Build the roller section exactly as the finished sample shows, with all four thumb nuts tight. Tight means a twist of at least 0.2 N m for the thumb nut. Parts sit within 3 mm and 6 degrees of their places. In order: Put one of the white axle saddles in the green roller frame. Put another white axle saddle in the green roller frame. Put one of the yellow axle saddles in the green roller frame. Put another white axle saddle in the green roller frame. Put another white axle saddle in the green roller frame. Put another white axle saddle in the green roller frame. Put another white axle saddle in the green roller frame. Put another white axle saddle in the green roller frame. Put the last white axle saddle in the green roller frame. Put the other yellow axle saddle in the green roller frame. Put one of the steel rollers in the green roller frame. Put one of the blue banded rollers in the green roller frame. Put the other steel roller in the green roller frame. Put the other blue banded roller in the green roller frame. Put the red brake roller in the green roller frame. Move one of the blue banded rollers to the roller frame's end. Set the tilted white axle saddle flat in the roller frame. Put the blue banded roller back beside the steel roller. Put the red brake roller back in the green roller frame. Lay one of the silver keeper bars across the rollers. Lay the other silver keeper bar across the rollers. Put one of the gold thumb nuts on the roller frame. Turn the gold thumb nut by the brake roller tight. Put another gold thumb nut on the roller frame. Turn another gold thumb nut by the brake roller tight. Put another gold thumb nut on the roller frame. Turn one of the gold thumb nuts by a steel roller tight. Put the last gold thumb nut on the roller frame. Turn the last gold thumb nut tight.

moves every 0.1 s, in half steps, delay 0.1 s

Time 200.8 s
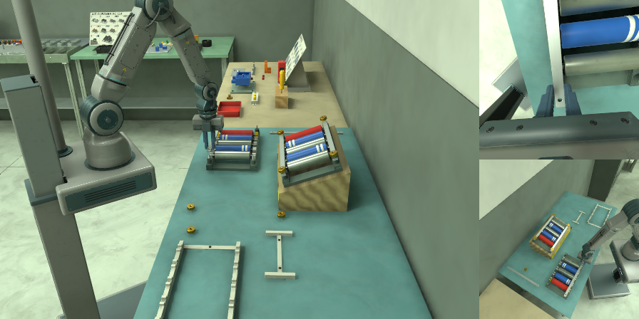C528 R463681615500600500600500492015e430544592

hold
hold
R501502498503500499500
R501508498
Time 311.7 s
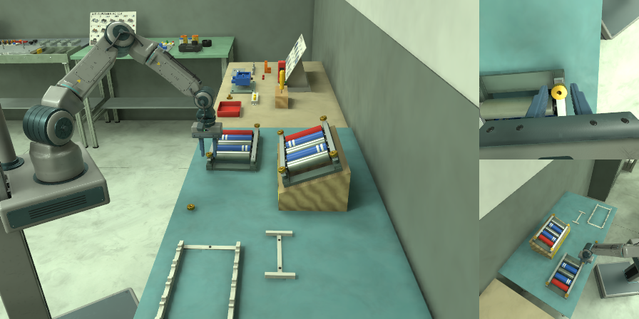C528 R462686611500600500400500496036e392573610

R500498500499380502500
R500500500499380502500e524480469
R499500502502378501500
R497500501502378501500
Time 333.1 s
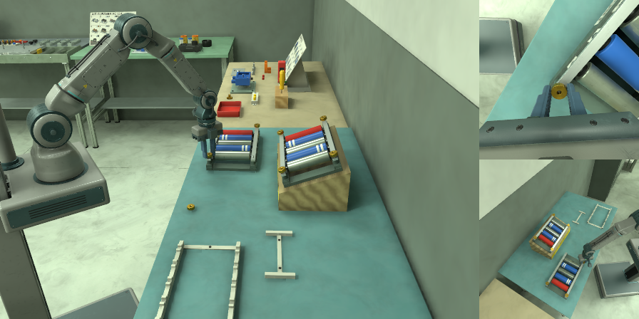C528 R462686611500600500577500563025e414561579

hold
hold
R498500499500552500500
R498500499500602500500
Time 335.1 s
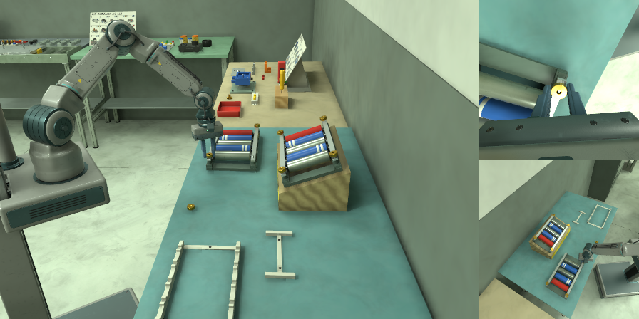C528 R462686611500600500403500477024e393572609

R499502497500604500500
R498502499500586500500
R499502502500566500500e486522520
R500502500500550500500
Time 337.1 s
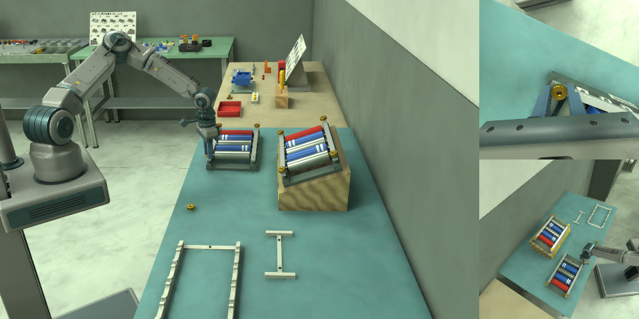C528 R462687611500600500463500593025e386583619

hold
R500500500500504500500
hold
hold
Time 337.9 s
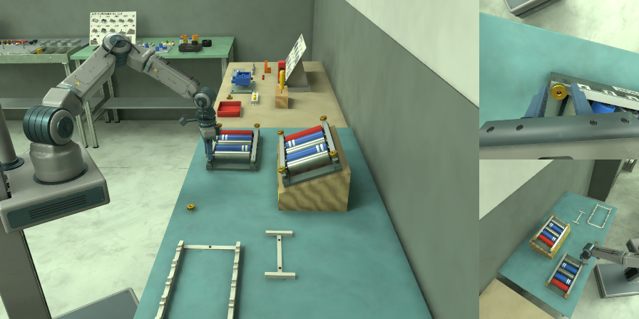C528 R462687611500600500474500597038e386585620

R500494500
R497468501
R495444496500494500500
R493454463500472500500
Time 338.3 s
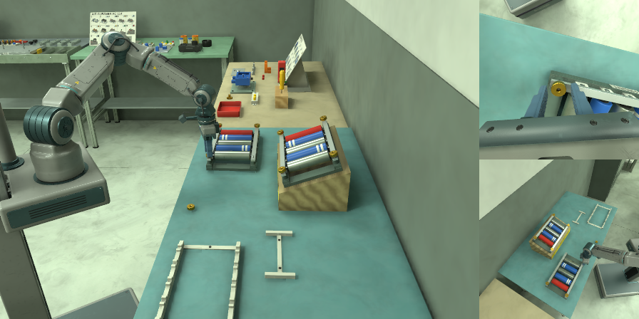C528 R462682611500600500474500597038e385583620

R491480431499448502507
R492496416499434502500
R492500416500430500500e525460463
R490500420500428500500e526462461
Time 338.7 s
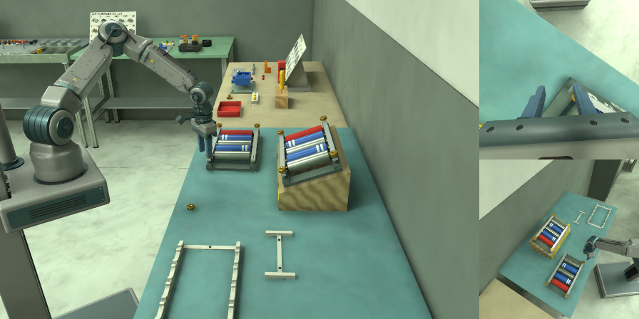C528 R460678597500600500439500579045e386573614

R490500424500428500500e527462458
R490500429500428500500
R490500433500428500500
R490500435500426500500
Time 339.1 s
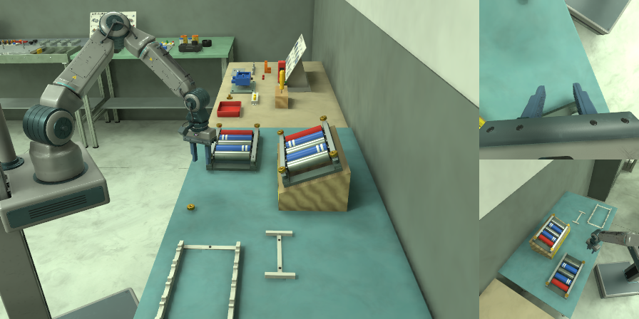C528 R458678581500600500407500537045e392565604

R489498432500426500500
R489498432500428500500
R491498431498428499500
R490502433497428501500
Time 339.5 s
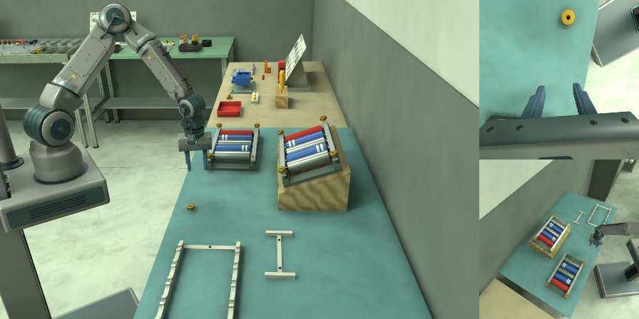C528 R455678567500600500401500484045e398557592

R490506435499428502500e524482445
R490510433500428500500e529486441
R492516429500428500500e533488436
R491526431500432500500e539496434
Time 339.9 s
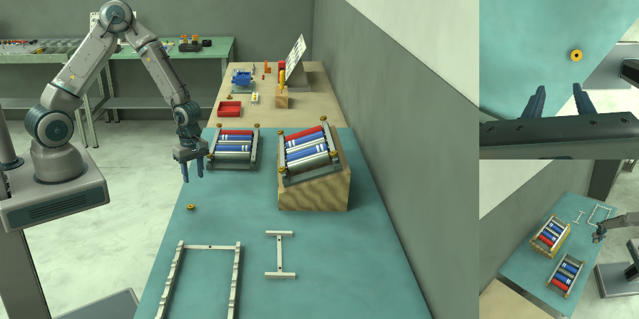C528 R453680552500600500423500436045e403553579

R492538438500438500500
R494542457500454500500
R496540476500470500500
R500524491500484500500
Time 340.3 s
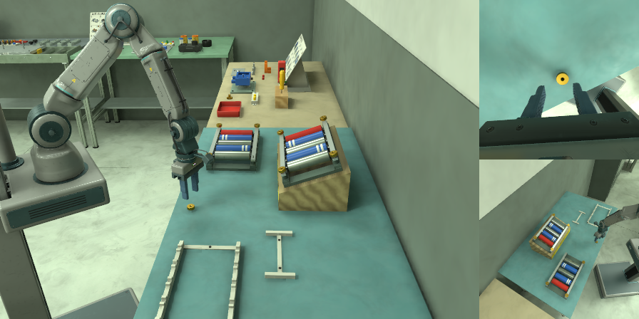C528 R452688541500600500454500411045e412553566

R499508497
hold
R500500500
hold
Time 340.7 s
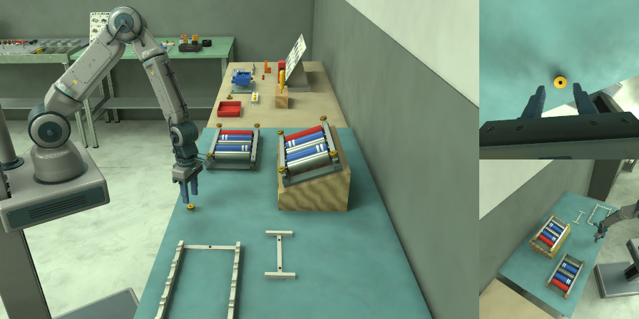C528 R451690540500600500458500409045e414555564

hold
R499506497500482500500
R498510495500462500500
R498512495500454500500
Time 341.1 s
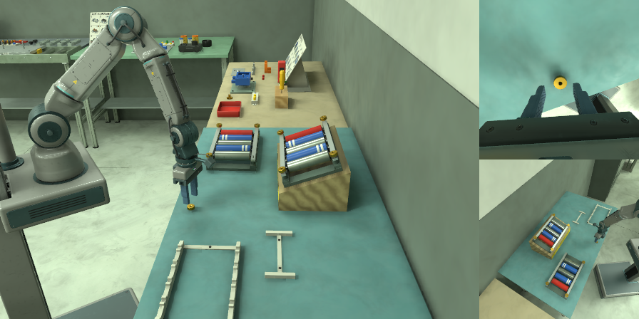C528 R452691540500600500467500406045e415555563

R497512496500452500500
R498512499500452500500
R498514499500456500500
R500524500500474500500
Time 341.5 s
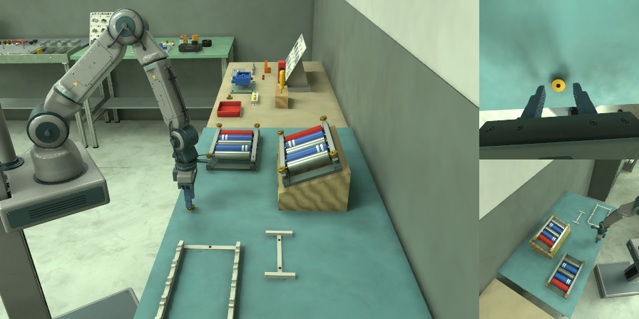C528 R451693539500600500501500400045e417555558

R500532500
R502526501
R500514500500500500460
R499506502500500500460
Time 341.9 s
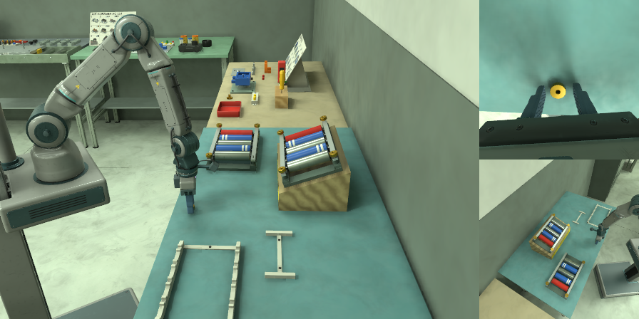C528 R451699539500600500509500400045e421559555

R500502500500500500467
hold
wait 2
R505472503498486499500
R511442510498470499500
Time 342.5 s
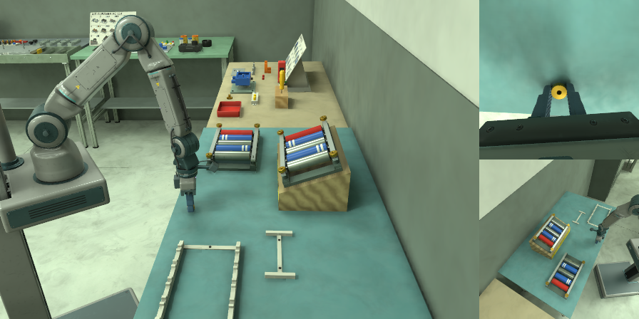C528 R451699539500600500510500401024e421559554

R524432529500452500500
R537440547500436500500
R545456558500428500500e479488525
R544468561500426500500
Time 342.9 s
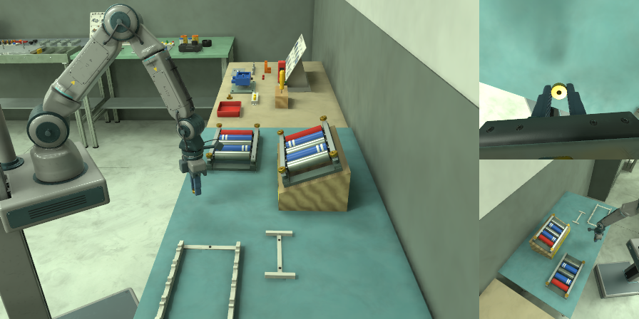C528 R458685546500600500548500412024e413552558

R544480559500426500500
R547490559500426500500
R548492557500428500500
R547490559500428500500
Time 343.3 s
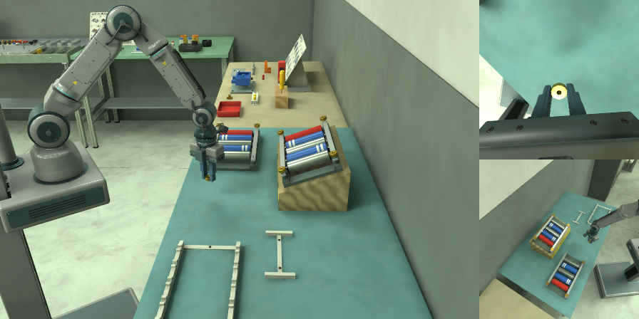C528 R467682559500600500587500451024e413553562

R544490557500428500500
R542492556500428500500
R542496556501426498500
R543500559503426499500
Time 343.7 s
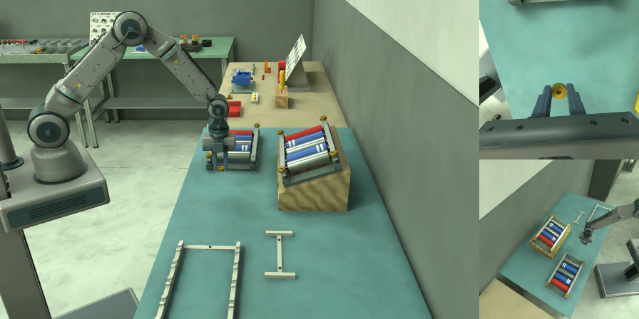C528 R477680571500600499600500503024e417556562

R542502556502428501500e525530508
R544500555500428500500
R545500558501426498500
R546500556501426498500
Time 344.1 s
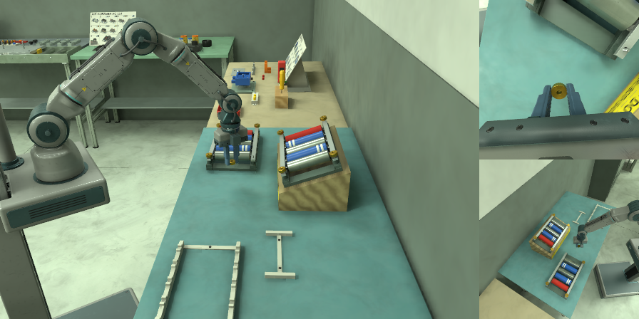C528 R486680584500600500584500555024e422563564

R548498561500428500500
R553498566500428500500
R553500568501430498500
R553502566501438498500
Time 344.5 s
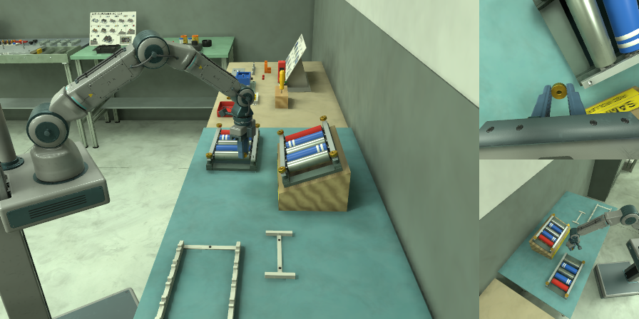C528 R497680597499600500543501590024e429573565

R541506553500452500500
R527512536500468500500
R514508518503484499500
hold
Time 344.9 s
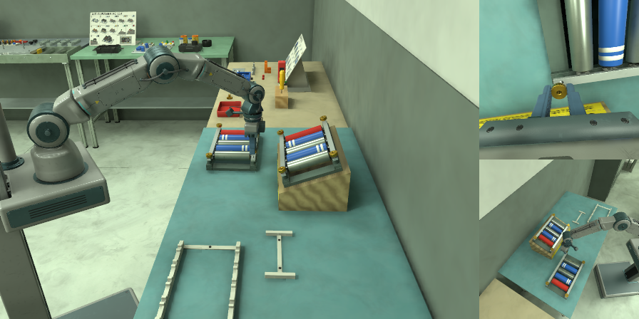C528 R505681607499600500513500599024e434585569

R500498500
hold
R500502500
R497506501
R495512502
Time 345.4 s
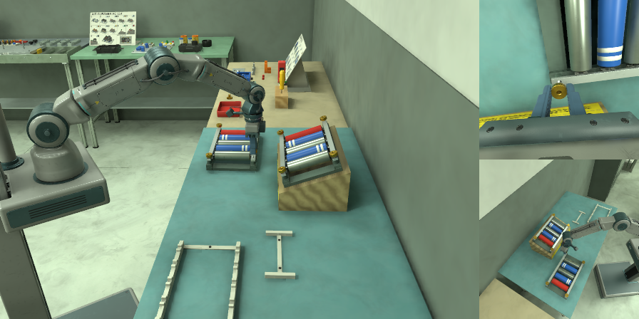C528 R505681607500600501512499599024e434586569

R495516502
R496516503
R497514501
R496512503500508500500
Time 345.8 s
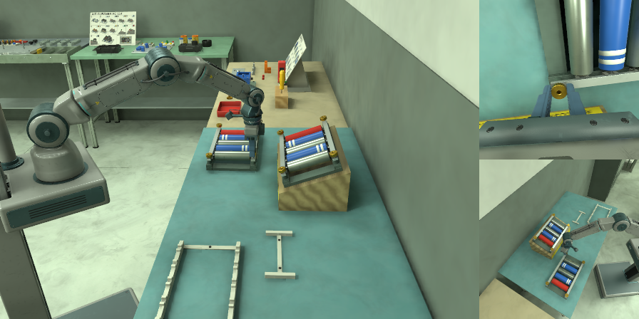C528 R504684608500600500513500599024e435587569

R496510503499550502500
R496504503499594502500
R495504502500618500500
R495504502500622500500
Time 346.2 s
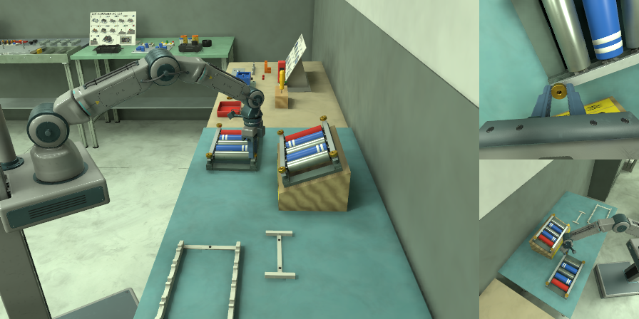C528 R504685608500600500546500589024e434588572

R495504502501622503500
R495502502501622503500e486504533
R495502502499624502500
R495502502499624502500
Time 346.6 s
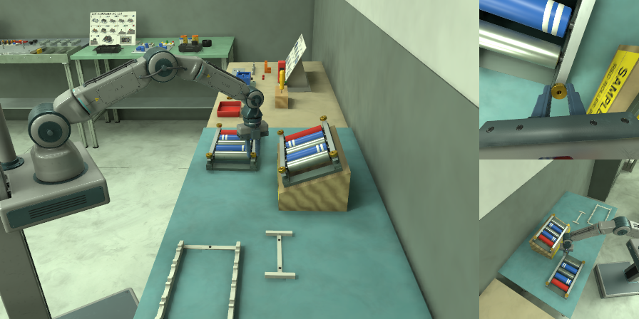C528 R504685607500600500598499520024e431587577

R495502502502622501500
R495502502502622501500
R492502503499624502500
R492502503501624503500
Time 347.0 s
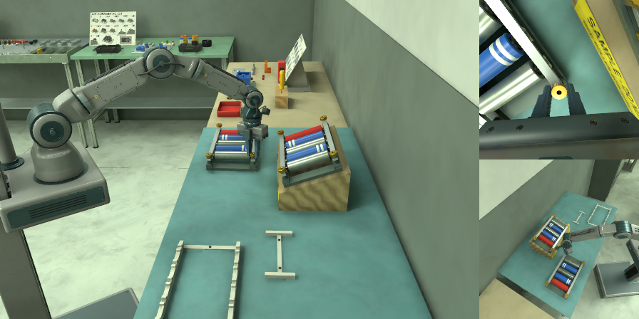C528 R504686607501600500577499436024e429588583

R493502501501622503500
R493502501501622503500
R493502501501622503500
R493502501501622503500e486514529
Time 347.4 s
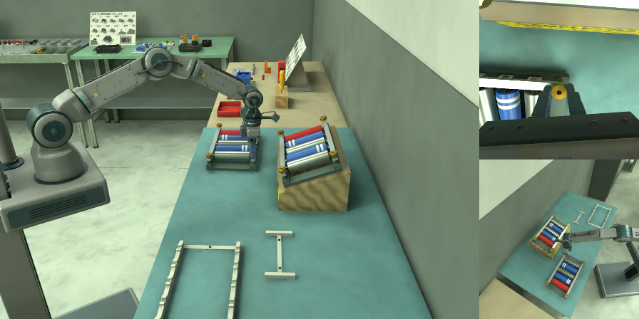C528 R504686607501600500497500400024e426590588

R493502501502624501500
R493502501502624501500
R493502501502622501500
R493502501501622503500
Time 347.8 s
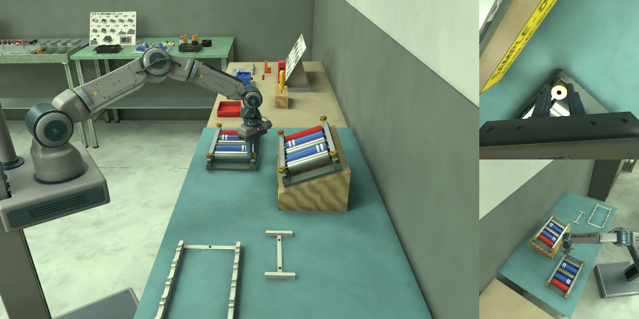C528 R504686607501600500420501440024e424592593

R493502501501624503500
R493502501499624502500
R493502501499622502500
R493502501502614501500e490518520
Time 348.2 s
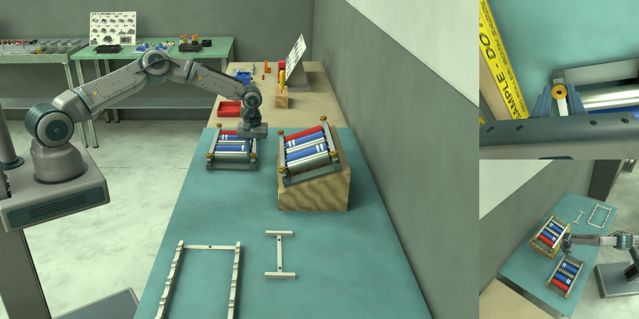C528 R504686607501600500403501525024e422595597

R493502501502574501500
R493502501499528502500
hold
hold
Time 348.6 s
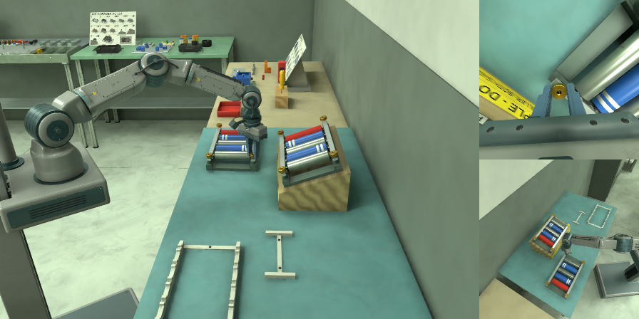C528 R504686608501600500430501572024e421598599

R493502501499500502515
R493502501499500502512
hold
R501500498
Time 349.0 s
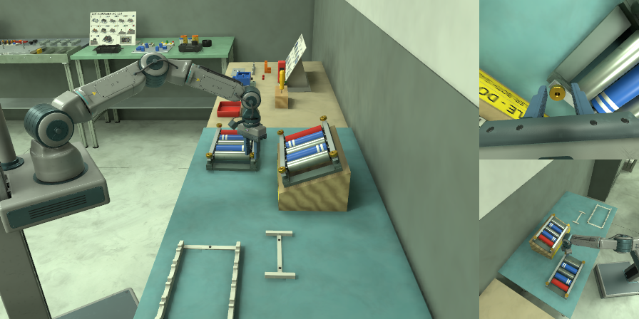C528 R503686608500600500430500572039e421598600

R502500496500492500500
R501500498500452500500
R501500498500406500500
R501500498502384501500
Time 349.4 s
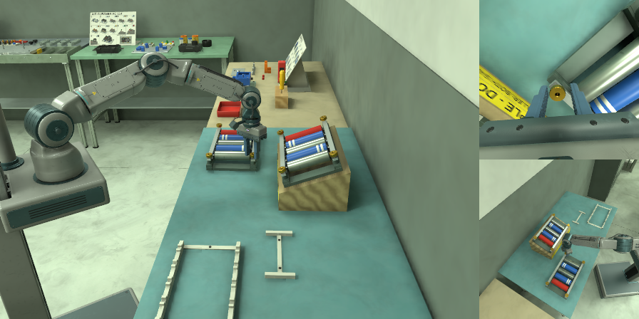C528 R503686608500600499421500561036e421597599

R500500500500380500500
R500498500500378500500
R500500500500378500500e510490485
R500498500500378500500
